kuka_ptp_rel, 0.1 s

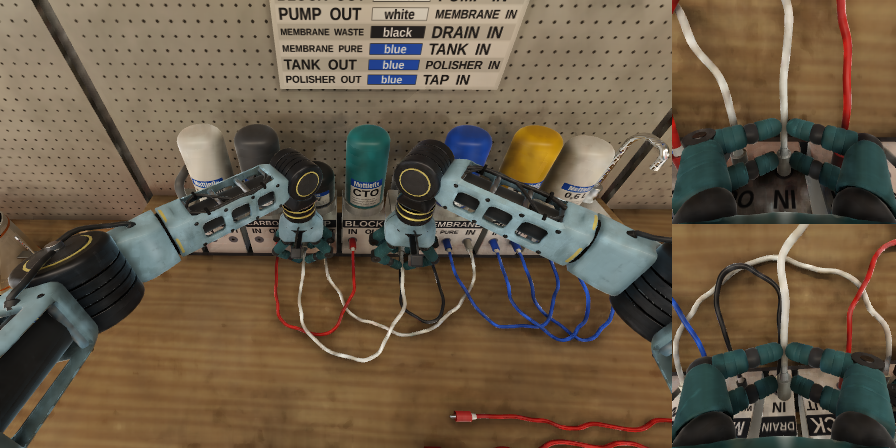R joints 72 33 -74 92 73 -95 -30, 509 -125 90, 3 0 -100, 7 100 0, 1, tips 19 -8 109, 19 9 109, -19 13 108, -19 -13 108. L joints 72 15 -78 66 70 -89 -41, 559 66 46, 3 0 -100, 2 100 0, 3, tips 19 10 109, 19 -10 109, -19 -12 107, -19 13 108. Torso joints 707. Base. Head 0 45. Camera 138 0 570, 70 0 -71, 0 -100 0

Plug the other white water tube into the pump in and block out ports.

R: PTP_REL {A1 0.00, A2 -0.09, A3 -0.02, A4 -0.21, A5 0.00, A6 0.03, A7 -0.11}
R: GRIP(0.0)
L: PTP_REL {A1 0.00, A2 -0.11, A3 0.00, A4 -0.26, A5 0.01, A6 0.04, A7 -0.14}
L: GRIP(17.4)
L: SET_thumb({thumb_x 0.0, thumb_y 1.2, thumb_z 0.0})
L: SET_index({index_x 0.0, index_y -1.1, index_z 0.4})
L: SET_ring({ring_x 0.0, ring_y 0.9, ring_z 0.5})
SET_base({forward -0.4, left 0.0, turn_left 0.02})
